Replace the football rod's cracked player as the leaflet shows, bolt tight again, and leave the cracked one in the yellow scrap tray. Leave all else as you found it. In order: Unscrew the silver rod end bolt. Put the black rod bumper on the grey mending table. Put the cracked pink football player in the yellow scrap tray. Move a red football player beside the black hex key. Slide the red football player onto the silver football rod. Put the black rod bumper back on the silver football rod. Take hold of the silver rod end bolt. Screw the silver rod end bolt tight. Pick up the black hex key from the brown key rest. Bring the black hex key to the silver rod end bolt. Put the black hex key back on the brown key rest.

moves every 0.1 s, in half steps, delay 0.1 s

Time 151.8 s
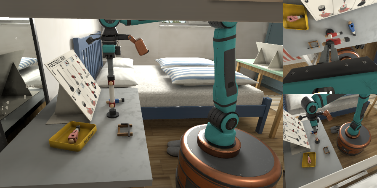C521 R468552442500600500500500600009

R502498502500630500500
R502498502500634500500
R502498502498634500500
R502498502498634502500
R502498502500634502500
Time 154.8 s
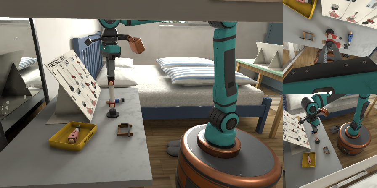C521 R468552442500600500450500586019

R502496500500430500500
R502496500500390500500
R502498502500370500500
R502498502500366500500
R502498502500366500500
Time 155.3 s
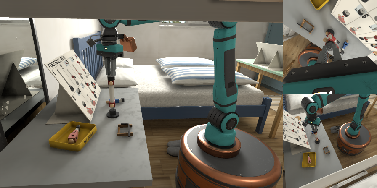C521 R468552442500600500408500538019

R502496502500366500500
R502496502500366500500
R502496502500366500500
R502498502500366502500
R502498502498364502500
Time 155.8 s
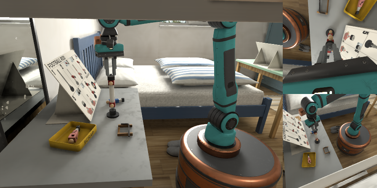C521 R468552442501600501420501440019

R502498502498364502500
R502496502498366500500
R502496502500366500500
R502496502500366500500
R502498502500366500500
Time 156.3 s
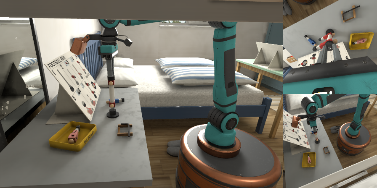C521 R468552442500600501512501401019

R502498502498366500500
R502498502498366500500
R502496502498366500500
R502496502500366500500
R502496502500366500500
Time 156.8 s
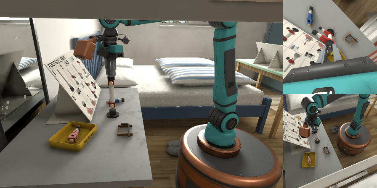C521 R468552442499600500592501460019

R502498502500366498500
R502498502500366498500
R502498502500366498500
R502496502500364500500
R502496502500364500500
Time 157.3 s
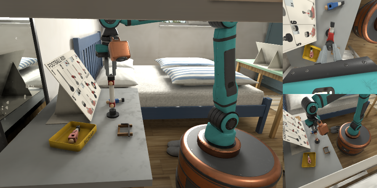C521 R468552442500600500581500559019

R500496502500366500500
R500498502500366500500
R502498502500390500500
R502498502502434500500
hold
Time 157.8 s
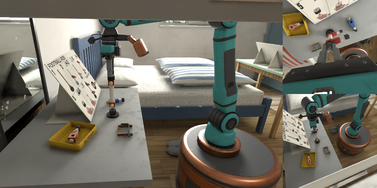C521 R468552442500600499497501600019

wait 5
R502496502
hold
hold
R502496502498500500481
hold
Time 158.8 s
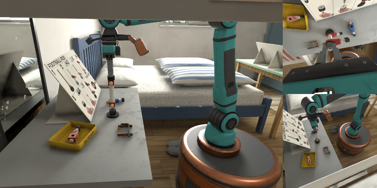C521 R468552442500600500492500600019

hold
R502496502500500500500
R502498502500524500500
R502498502500570500500
R504498501500610500500
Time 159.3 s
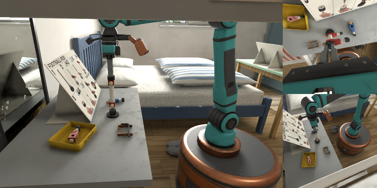C521 R468552442500600500500500600009

R504498501500630500500
R504498501500632500500
R504498501498634500500
R504498501498634500500
R504498501498634500500
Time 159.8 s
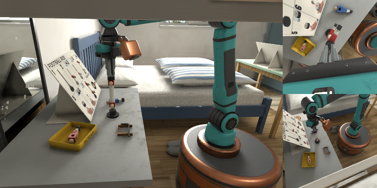C521 R468552442500600500584500555009

R504498501498634500500
R504498501500634502500
R504498501500634502500
R502498502500634502500
R502498502500634500500
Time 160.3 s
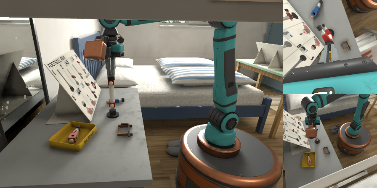C521 R468552442500600500590500456009

R502498502500634500500
R502498502500634502500
R502498502500636502500
R502498502502636502500
R502498502502634500500
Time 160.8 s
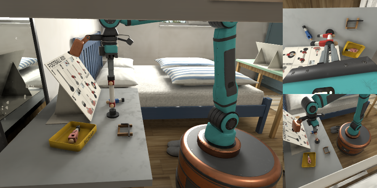C521 R468552442500600500507500400009

R502498502502634500500
R503496504500634500500
R503496504500634500500
R503496504502634500500
R503496504502634498500
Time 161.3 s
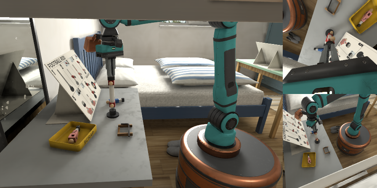C521 R468552442500600499418499443009

R503498504502634498500
R503498504500634498500
R503498504502634498500
R503498504502634498500
R503498504502636498500
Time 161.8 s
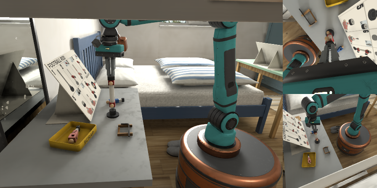C521 R468552442500600500409500542009

R503498504500610500515
R503498504500566500510
hold
R502496502
R502496502500474498500
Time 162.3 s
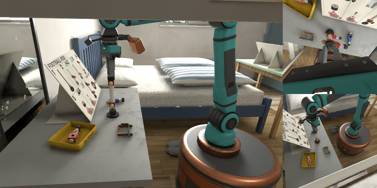C521 R468552443500600500450500586019

R504496501500430500500
R502498502500390500500
R502498500500370500500
R502498500500366500500
R502498500500366500500
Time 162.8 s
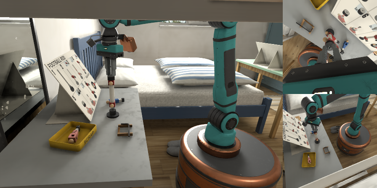C521 R468552442501600500408501538019

R502496502500366500500
R503496504500366500500
R503496504498364502500
R502496502498364502500
R502496502498366502500
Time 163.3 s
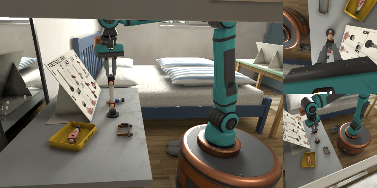C521 R468552442501600501421501439019

R502498502500366500500
R502498502500366500500
R502498502500366500500
R502496502498366500500
R504496501498366500500
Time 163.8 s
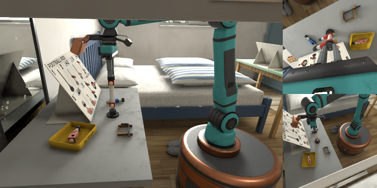C521 R468552442500600501512501401019

R502496502498366500500
R502496502498366500500
R502498502498366500500
R502498502500366500500
R502498502500366500500
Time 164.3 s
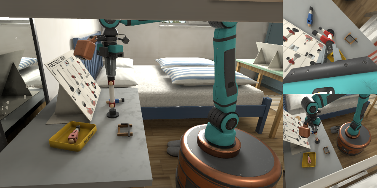C521 R468552442499600500592500460019

R502496502500366500500
R502496502500366498500
R502496502500364498500
R502498502500364498500
R502498502500366500500
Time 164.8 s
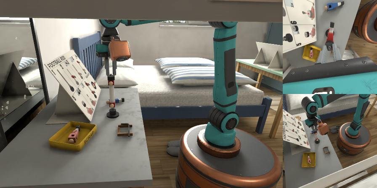C521 R468552442500600500581500559019

R502498502500366500500
R502496502500366500500
R502496502500390500500
R502496502500434500500
hold
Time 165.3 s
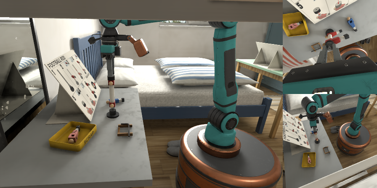C521 R468552442500600499497501600019

hold
hold
R502498502
R502498502500502500481
hold
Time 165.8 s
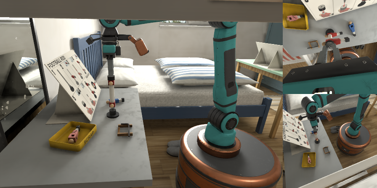C521 R468552442500600499492501600015

hold
hold
R502498502500524500500
R502498502500568500500
R502498502500608500500
R502498502500628500500
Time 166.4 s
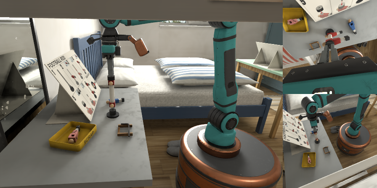C521 R468552442500600499516500599009

R502498502500634500500
R502498502500636500500
R502498502500636500500
R502498502500634500500
R503496504500634502500
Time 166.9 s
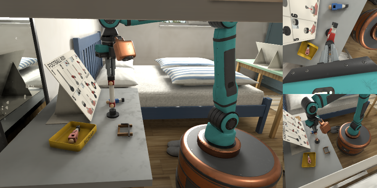C521 R468552442500600500593500536009

R503498504500634502500
R503498504500634502500
R505496503500634502500
R505496503500636502500
R505498503500636500500
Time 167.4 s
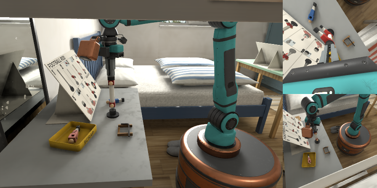C521 R468552442500600500579500439009

R505498503500636500500
R505496503502634500500
R505496503502634500500
R503496504502634500500
R502496502502634500500
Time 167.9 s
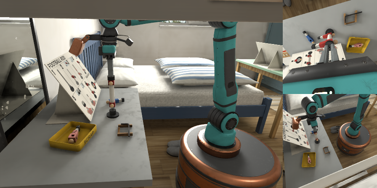C521 R468552442499600500487500401009

R502496502502634498500
R502496502500634498500
R502496502500636500500
R502496502500636500500
R502496502502634500500
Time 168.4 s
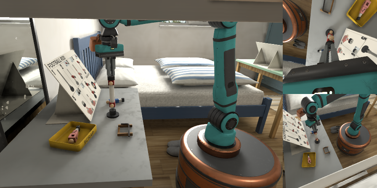C521 R468552442500600500408500462009

R502496502500634498500
R502496502500634498500
R502496502500634500500
R502496502500634500500
R502496502500610500514
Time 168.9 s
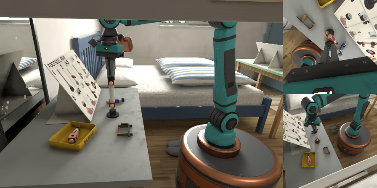C521 R468552442500600500420500560008

R502496502498566500511
hold
hold
R502498500500476498500
R502498500500436498500
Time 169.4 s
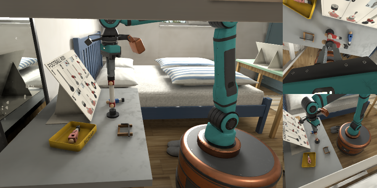C521 R468552442500600500449500586019

R502498502500400500500
R502496502500380500500
R502496502500376502500
R502496502500376500500
R502496502500376500500
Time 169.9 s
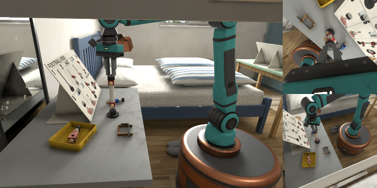C521 R468552442501600500403501525019

R503496504500376500500
R502498502500376502500
R502498502498378502500
R502498502498378502500
R502498502498378500500
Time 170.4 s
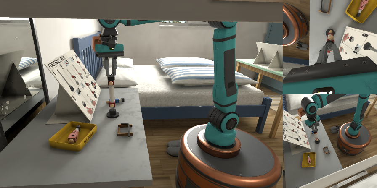C521 R468552442500600501424501435019

R502498502500376500500
R502496502500376500500
R502496502500376502500
R502496502498378500500
R502498502498378500500
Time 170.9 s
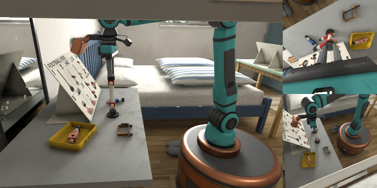C521 R468552442500600501509501400019

R502498502498378500500
R502498502498400500500
R502496502500440500500
R502498502500476500500
hold
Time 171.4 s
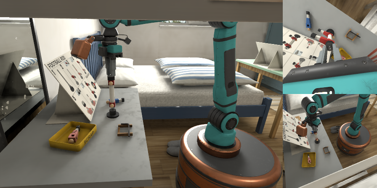C521 R468552442500600500573501432019

hold
R502496502
R502496502500500500481
hold
hold
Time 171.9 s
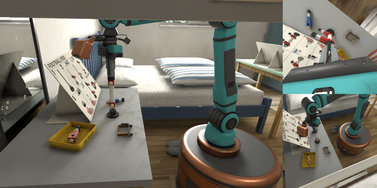C521 R468552442500600500574500433009

hold
R502496502500524500500
R502496502500568500500
R502496502500606500500
R502496502500626502500
R502496502500628502500
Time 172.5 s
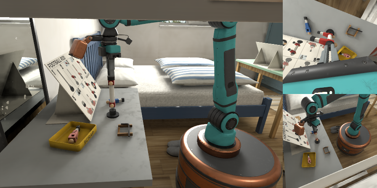C521 R468552442500600500539500408009

R502496502500630502500
R502496502500630500500
R502496502502630500500
R502496502502630500500
R502496502502630500500
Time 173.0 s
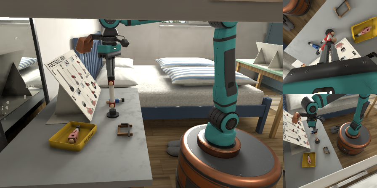C521 R468552442500600500443500418009

R502496502500630500500
R502496502500630500500
R502496502500630500500
R502496502500630498500
R504496501500630498500
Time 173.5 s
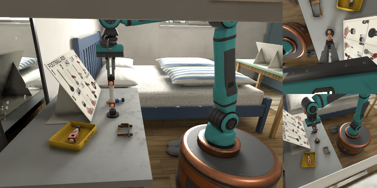C521 R468552442500600500400500504009

R504496501500630498500
R504496501500606498500
R504496501500564498500
R502496502500524498531
hold
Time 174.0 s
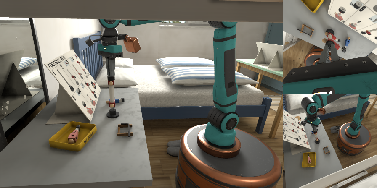C521 R468552442501600500431500573009

R502496502498500500500
hold
R502498502
hold
hold
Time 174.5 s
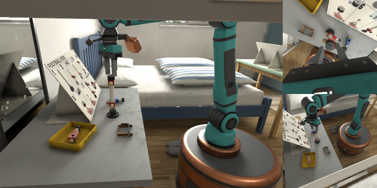C521 R468552442501600500432501573040

hold
R504476499502494502500
R505458495502486502500
R513452482505462505500
R521466468505436507484
R530494457510410511500
